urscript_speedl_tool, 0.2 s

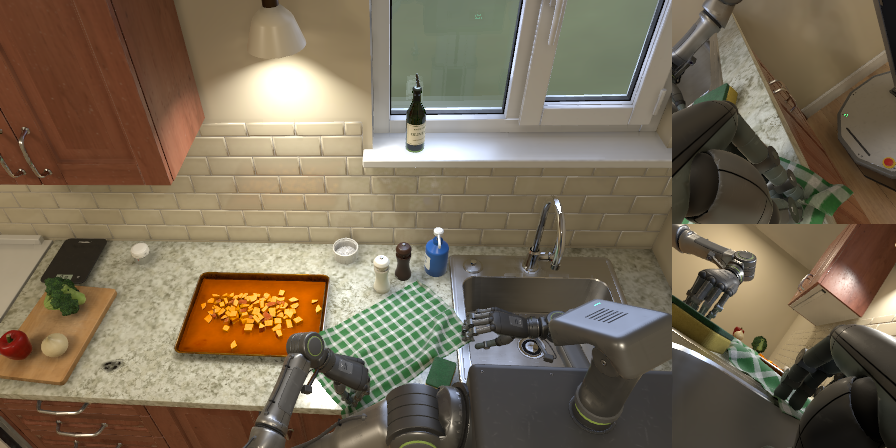R 325 1390 947, -74 67 7, -66 -74 6, 45, tips 18 25 148, 25 88 149, 5 88 149, -15 87 145, -33 90 130. L -43 1364 752, 0 100 0, -99 0 11, 0, tips 17 -45 149, 26 -60 149, 5 -57 149, -15 -58 145, -33 -60 130. Camera 2292, -4 68 73, 100 7 0

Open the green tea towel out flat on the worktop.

speedl(in_tool([0.000, -0.004, -0.001, -0.03, 0.00, 0.00]), a=5) # right
rq_move(159) # right
set_thumb([0.000, 0.000, 0.000]) # right
set_index([0.000, 0.000, 0.000]) # right
set_middle([0.000, 0.000, 0.000]) # right
set_ring([0.000, 0.000, 0.000]) # right
set_little([0.000, 0.000, 0.000]) # right
speedl(in_tool([0.000, 0.000, 0.000, 0.00, 0.00, 0.00]), a=5) # left
rq_move(255) # left
set_thumb([0.000, 0.000, 0.000]) # left
set_index([0.000, 0.000, 0.000]) # left
set_middle([0.000, 0.000, 0.000]) # left
set_ring([0.000, 0.000, 0.000]) # left
set_little([0.000, 0.000, 0.000]) # left
